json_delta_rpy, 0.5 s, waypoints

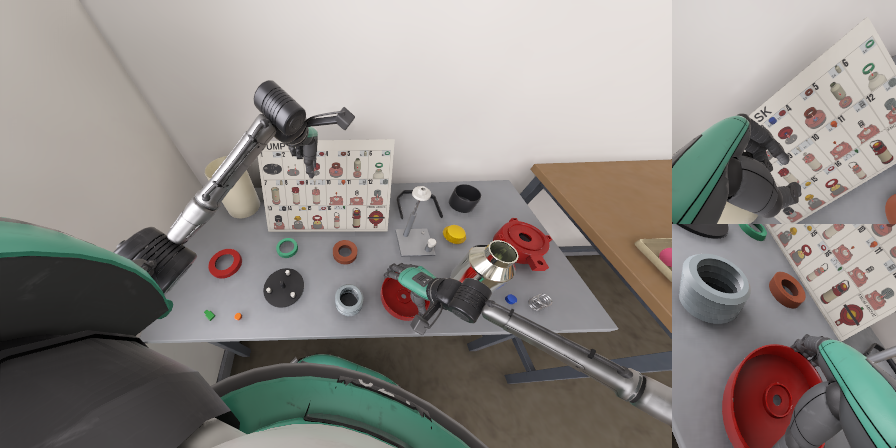R 378 -67 721, 1 -1 -100, 63 77 0, 96, tips 17 -24 117, 21 118 117, 3 117 119, -13 114 117, -28 110 98. L 519 239 983, 0 -1 -100, -96 -27 1, 12, tips 15 -28 125, 15 -66 125, 6 -44 74, -10 -40 66, -22 -39 59. Base. Head 19 48. Camera 106 26 1342, 57 22 -79, 32 -95 -2

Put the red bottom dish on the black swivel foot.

{"right": {"position": {"x": 0.7, "y": 0.0, "z": 22.2}, "rotation": {"roll": 0.1, "pitch": -0.2, "yaw": -0.1}, "thumb": {"thumb_x": -3.8, "thumb_y": 24.8, "thumb_z": 7.2}, "index": {"index_x": -0.9, "index_y": -17.5, "index_z": 6.4}, "middle": {"middle_x": 0.5, "middle_y": -12.2, "middle_z": 3.0}, "ring": {"ring_x": 1.2, "ring_y": -5.7, "ring_z": 2.2}, "little": {"little_x": 0.1, "little_y": -0.8, "little_z": 0.6}}, "left": {"position": {"x": -0.2, "y": 0.1, "z": 0.2}, "thumb": {"thumb_x": 0.5, "thumb_y": -0.5, "thumb_z": -0.6}, "index": {"index_x": -0.2, "index_y": 0.4, "index_z": 0.0}, "middle": {"middle_x": -0.1, "middle_y": -0.1, "middle_z": 0.2}, "little": {"little_x": 0.2, "little_y": 0.1, "little_z": 0.0}}, "base": {"forward": 0.0, "left": 0.1, "turn_left": 0.0}}
